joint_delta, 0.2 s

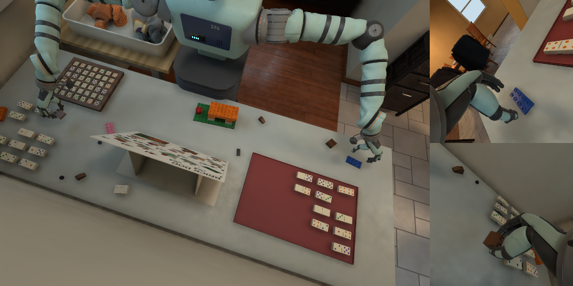R joints 41 96 -49 98 74 -43 62, 524 -503 812, 0 0 -100, 96 -26 0, 27, tips 12 20 104, 17 59 105, 4 60 105. L joints -50 90 28 85 69 -47 91, 295 749 799, 1 3 -100, -35 -94 -3, 55, tips 13 -6 104, 18 -73 105, 3 -73 106. Torso joints 170. Base. Camera 777 199 1597, -39 -6 -92, -30 95 6

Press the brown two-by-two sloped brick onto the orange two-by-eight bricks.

R514565516539549503493485t502514497i500491498m500496499 L433460635530535457460501t500500500i500500500m500500500 T474 B500500500
